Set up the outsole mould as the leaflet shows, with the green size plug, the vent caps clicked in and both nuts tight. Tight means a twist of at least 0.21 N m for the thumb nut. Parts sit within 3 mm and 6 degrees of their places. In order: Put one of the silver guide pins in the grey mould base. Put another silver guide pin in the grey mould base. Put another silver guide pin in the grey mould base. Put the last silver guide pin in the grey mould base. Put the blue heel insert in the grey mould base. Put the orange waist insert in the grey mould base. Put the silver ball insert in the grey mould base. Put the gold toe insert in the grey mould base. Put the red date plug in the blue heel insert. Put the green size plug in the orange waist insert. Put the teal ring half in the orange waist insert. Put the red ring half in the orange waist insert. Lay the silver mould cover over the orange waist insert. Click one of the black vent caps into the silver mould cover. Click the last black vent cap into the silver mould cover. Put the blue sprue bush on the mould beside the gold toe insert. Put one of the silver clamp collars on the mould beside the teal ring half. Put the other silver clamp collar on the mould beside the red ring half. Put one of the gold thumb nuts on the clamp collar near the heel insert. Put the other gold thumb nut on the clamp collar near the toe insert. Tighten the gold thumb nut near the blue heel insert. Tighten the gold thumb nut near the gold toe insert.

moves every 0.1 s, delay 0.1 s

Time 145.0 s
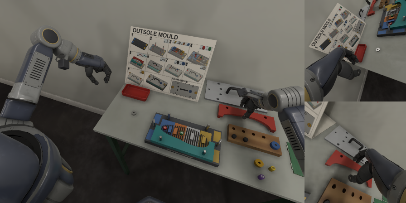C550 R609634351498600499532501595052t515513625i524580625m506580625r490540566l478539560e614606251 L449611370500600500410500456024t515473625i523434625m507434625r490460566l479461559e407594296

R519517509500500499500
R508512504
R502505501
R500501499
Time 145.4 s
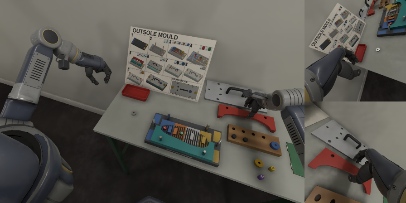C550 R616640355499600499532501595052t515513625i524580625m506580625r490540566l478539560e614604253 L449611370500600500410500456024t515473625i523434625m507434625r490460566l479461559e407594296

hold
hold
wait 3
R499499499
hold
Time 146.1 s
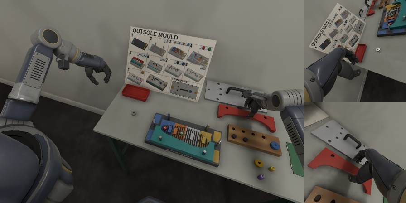C550 R616640355499600499532501595052t515513625i524580625m506580625r490540566l478539560e614604253 L449611370500600500410500456024t515473625i523434625m507434625r490460566l479461559e407594296

hold
hold
R500507501
R500513502
R500515500
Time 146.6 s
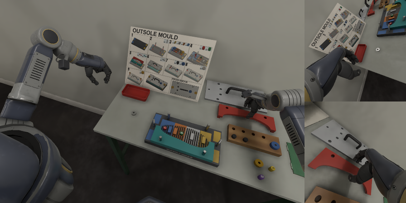C550 R616641356499600499532501595052t515513625i524580625m506580625r490540566l478539560e613604254 L449611370500600500410500456024t515473625i523434625m507434625r490460566l479461559e407594296

R500512499
R501507499
hold
hold
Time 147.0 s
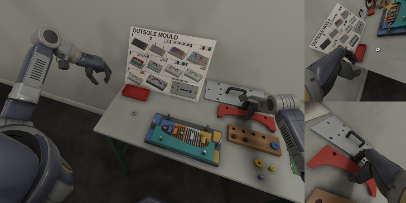C550 R616647356499600499532501595052t515513625i524580625m506580625r490540566l478539560e612606253 L449611370500600500410500456024t515473625i523434625m507434625r490460566l479461559e407594296

Rt500504500i500496500m500495500
Rt500505500i500495500
Ri500495500m500495500
Rt500504500i500495500m500495500
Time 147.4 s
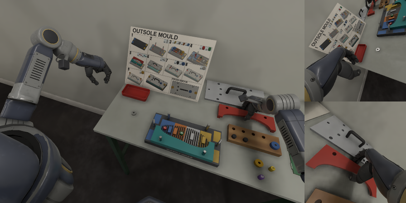C550 R616647356499600499532501595044t515517625i524577625m506576625r490540566l478539560e612606253 L449611370500600500410500456024t515473625i523434625m507434625r490460566l479461559e407594296

Rt500504500i500495500m500495500
Rt500504500i500495500m500495500
Rt500505500i500496500m500495500
Rt500505500i500496500m500499500
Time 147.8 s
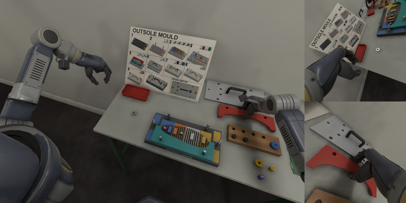C550 R616647356499600499532501595034t515521625i524571625m506571626r490540566l478539560e612606253 L449611370500600500410500456024t515473625i523434625m507434625r490460566l479461559e407594296

Rt500501500i501500500m500499500
Rt500508498i500497499m500495498r500500499l501500499
Rt501515496i499493498m500491497r500500497l501500497
Rt502520495i498490498m499489496
Rt502519495r500500497l501500497
Rt502520495i499490498m499489496r500500497l501500497
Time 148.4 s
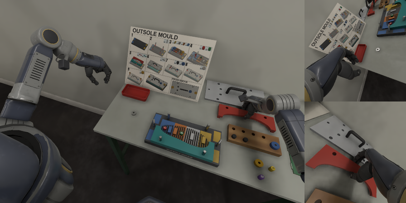C550 R616647356499600499532501595030t515524624i524569625m507570625r490540563l479539558e612606253 L449611370500600500410500456024t515473625i523434625m507434625r490460566l479461559e407594296

hold
R500499498r500500497l500500498
Rr500501497l500500498
hold
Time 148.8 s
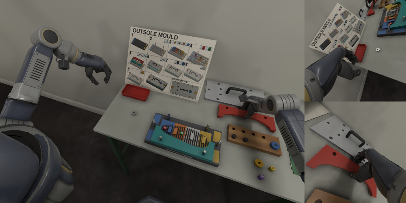C550 R616647356499600499532501595030t515524624i524569625m506569625r490540560l479539555e612606253 L449611370500600500410500456024t515473625i523434625m507434625r490460566l479461559e407594296

Rr500501498l500501498
hold
R500498499
R500496499r500501499l500501499
R498490499
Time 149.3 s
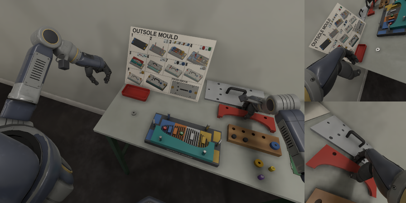C550 R616647356499600499532501595030t515524624i524569625m506569625r490541557l479540552e612606253 L449611370500600500410500456024t515473625i523434625m507434625r490460566l479461559e407594296

R495482498
R483474495r499501499l500501499
R470468493e503496503
R460471491e500497505
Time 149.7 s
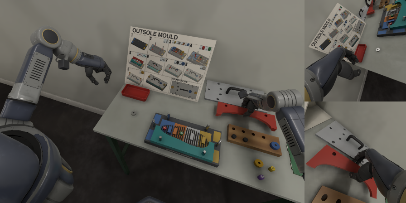C550 R610639354499600500532501595030t515524624i524569625m506569625r490542556l478542551e612606253 L449611370500600499410500456024t515473625i523434625m507434625r490460566l479461559e407594296

R455477489e497500506
R452482488e494501508
R452483488e493501511
R452486488e491501513
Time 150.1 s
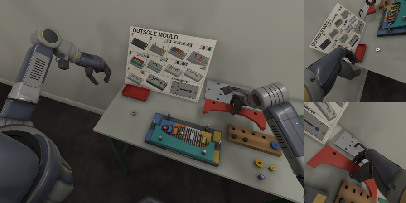C550 R591630350499600500533500595030t515524625i524569625m506569625r490542556l478542551e611606255 L449611370500600500410500456024t515473625i523434625m507434625r490460566l479461559e407594296

R452489488e490501514
R452490488e488500516
R452491488e487499518
R451494487e485499519
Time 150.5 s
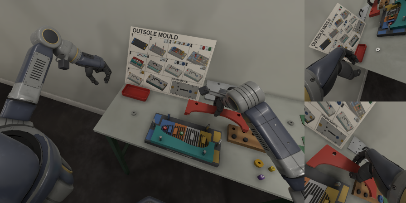C550 R570626344499600500533500595030t515524625i524569625m506569625r490542556l478542551e606607261 L449611370500600500410500456024t515473625i523434625m507434625r490460566l479461559e407594296

R451496487e483500519
R456499488e482500518
R463501490e483500515
R474504493e487502509
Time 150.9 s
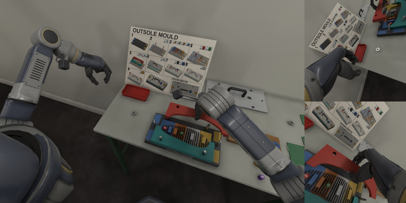C550 R550625339500600500533500595030t515524625i524569625m506569625r490542556l478542551e599606269 L449611370500600500410500456024t515473625i523434625m507434625r490460566l479461559e407594296

R484505495e492502505
R493503497e497501502
hold
hold
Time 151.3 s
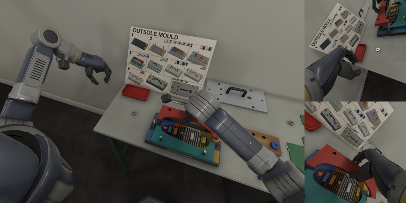C550 R543628338499600500533501595030t516524625i524569625m506569625r490542556l478542551e595607271 L449611370500600499410500456024t515473625i523434625m507434625r490460566l479461559e407594296

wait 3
Rt500520494m500490497r500501500
hold
R501497499
hold
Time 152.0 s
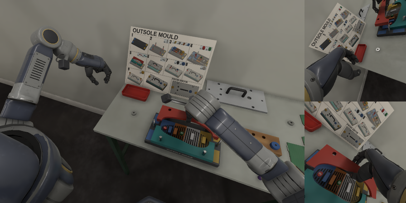C550 R543628338499600499532501595030t515524624i524569625m506569625r490543556l478542551e595607271 L449611370500600500410500456024t515473625i523434625m507434625r490460566l479461559e407594296

R501498498
R501498498
hold
R501500499500499501500
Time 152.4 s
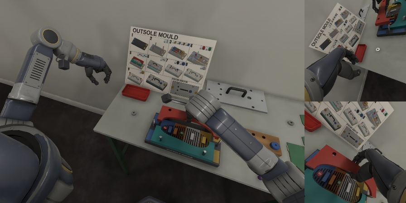C550 R544628338499600499532501595030t514524624i524569625m506569626r490543556l478542551e595607271 L449611370500600500410500456024t515473625i523434625m507434625r490460566l479461559e407594296

R501502499
R501503499
R501503499
R501502498
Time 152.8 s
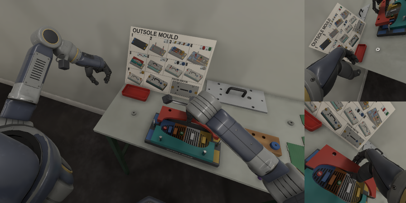C550 R544629338498600499532501595030t514524624i524569625m506569626r490543556l478542551e595608270 L449611370500600500410500456024t515473625i523434625m507434625r490460566l479461559e407594296

R500501497
R500501498
R501502499
hold
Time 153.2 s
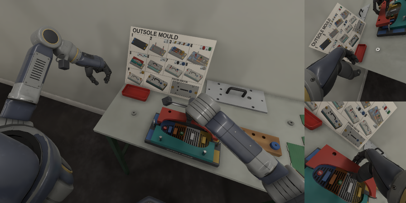C550 R544631337499600499532501595030t514524624i524569625m506569626r490543556l478542551e595609269 L449611370500600500410500456024t515473625i523434625m507434625r490460566l479461559e407594296

Rt502520494i498490497
hold
hold
R500504499
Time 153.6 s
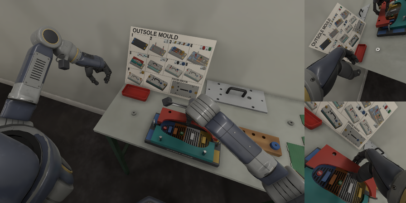C550 R544632338499600499532501595030t515524624i523569625m506569626r490543556l478542551e595609269 L449611370500600500410500456024t515473625i523434625m507434625r490460566l479461559e407594296

R499510500
R499513499499500500500
R499512499
R499509499
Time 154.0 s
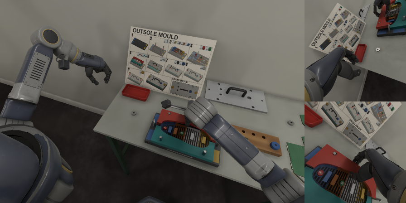C550 R543636338499600499532502595030t515524624i523569625m506569626r490543556l478542551e594611267 L449611370500600500410500456024t515473625i523434625m507434625r490460566l479461559e407594296

R500505499500500500500
R502504498
R504505498
R504505498e503500498
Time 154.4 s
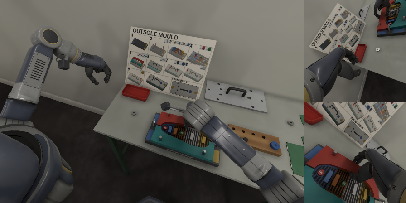C550 R543638338499600499531502595030t515524624i523569625m506569626r490543556l478542551e594612267 L449611370500600500410500456024t515473625i523434625m507434625r490460566l479461559e407594296

R502502498e503499500
R500500498
R498500499
R499500499
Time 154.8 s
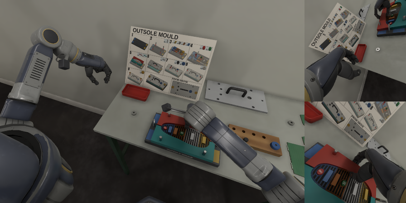C550 R544640338499600498531502595030t515524624i523569625m506569626r490543556l478542551e595612266 L449611370500600499410500456024t515473625i523434625m507434625r490460566l479461559e407594296

hold
R500501498
hold
hold
R500502498t501510498i500495499m500495498
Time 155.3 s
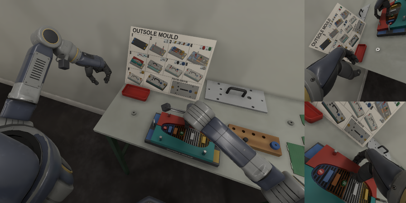C550 R544640338499600498532502595030t514524624i523569625m506569626r490543556l478542551e595612266 L449611370500600500410500456024t515473625i523434625m507434625r490460566l479461559e407594296

Rt500499500i500499500m500499500
Rt500498500i500501500m500501500
Rt500497500i500502500m500502500
Rt500496500i500503499m500503499
Rt500492500i500508500m500508499r500499502l500499501
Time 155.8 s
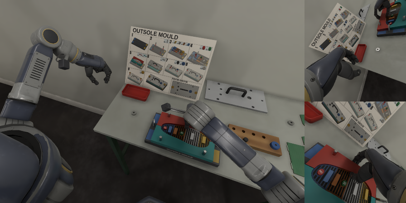C550 R544640338499600498532502595033t514523624i523571625m506571626r490543556l478542551e595612266 L449611370500600500410500456024t515473625i523434625m507434625r490460566l479461559e407594296

Rt501490501i500506501r500497504l501497503
Rt501490501i500504501m500504500r500499505l500499504
Rt501491501r500499503l501499503
Rt501492501i501500500r500500502l501499505
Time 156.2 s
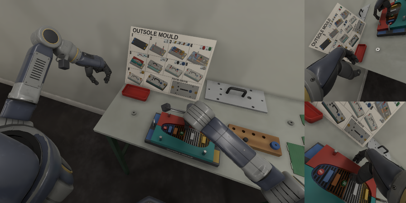C550 R544640338499600498532502595046t514517624i523578626m507579625r490541559l478540554e595612266 L449611370500600500410500456024t515473625i523434625m507434625r490460566l479461559e407594296

Rr500500502
Rr500500502l500500504
Rt501497500r500500502l500500502
Rt501498500r500500502
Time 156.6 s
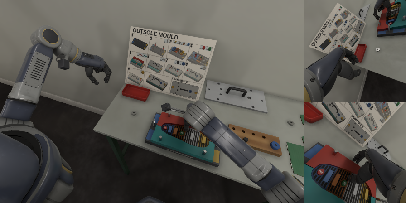C550 R544640338499600498532502595051t515512625i524578626m507578625r490541563l478539559e595612266 L449611370500600500410500456024t515473625i523434625m507434625r490460566l479461559e407594296

Rr500500502
R500497499t501500500r500500502
R501488499
R507481503t500502500r500499501
R518480510t499503500
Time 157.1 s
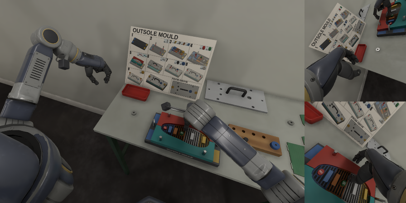C550 R544638338499600498532502595051t516512624i524578626m507578625r490541565l478539559e595611267 L449611370500600500410500456024t515473625i523434625m507434625r490460566l479461559e407594296

R529482516t499503500
R536485521e515487502
R540489524e516486501
R542491525501499500500
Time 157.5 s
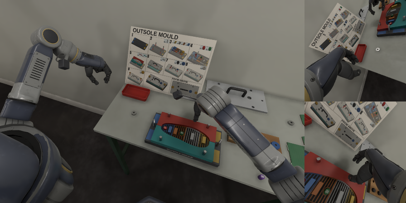C550 R554630345499600498531502595049t515514625i524578626m507578625r490540566l479539559e599607269 L449611370500600500410500456024t515473625i523434625m507434625r490460566l479461559e407594296

R542493525
R543495525
R543495526
R542496526e508485506
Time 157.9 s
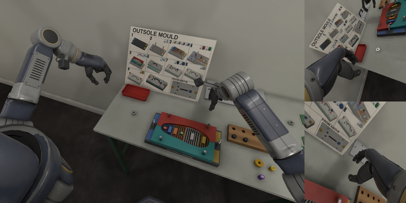C550 R573627357499600498530502595049t515515625i524578626m507578625r490540566l479539559e604602269 L449611370500600500410500456024t515473625i523434625m507434625r490460566l479461559e407594296

R541497525e507484507
R542497525501499500500e504485508
R542499526e501485510
R541501526502500499500e499483513
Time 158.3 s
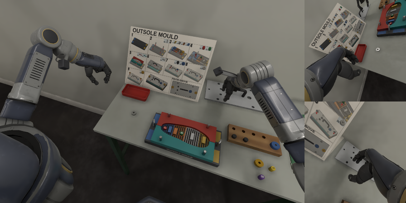C550 R591626370499600498530502595048t515515625i524578626m507578625r490540566l479539559e607595272 L449611370500600500410500456024t515473625i523434625m507434625r490460566l479461559e407594296

R539503524
R534504521
R527506516
R517508511
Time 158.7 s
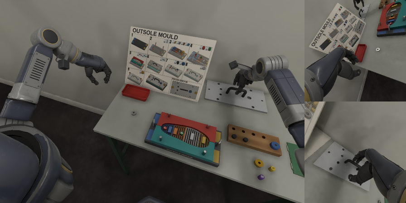C550 R608628381499600499530501595048t515515625i524578626m507578625r490540566l479539559e605588278 L449611370500600500410500456024t515473625i523434625m507434625r490460566l479461559e407594296

R509507505
hold
R500500499
hold
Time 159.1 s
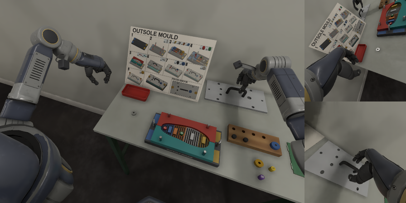C550 R613630385499600500530501595048t515515625i524578626m507578625r490540566l479539559e603585281 L449611370500600500410500456024t515473625i523434625m507434625r490460566l479461559e407594295

hold
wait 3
Rt500498500i500504500m500502500r500500501
Rt500489501i499513501m499509501r500498512l501499504
Rt500480500i498518500m499518501r498513541l501501526
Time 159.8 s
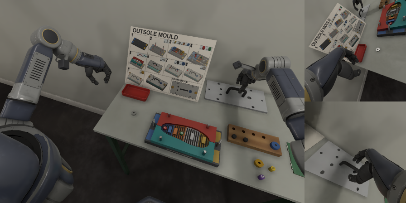C550 R613630385499600500530500595049t515515625i524579626m507579625r490540566l479539559e603585281 L449611370500600500410500456024t515473625i523434625m507434625r490460566l479461559e407594296

Rt500477498i497522498m498523500r495544553l497524546
Rt500483498m498519499r497567539l492559539
Ri499508498r500549515l492562516
Rr502527500l497538497
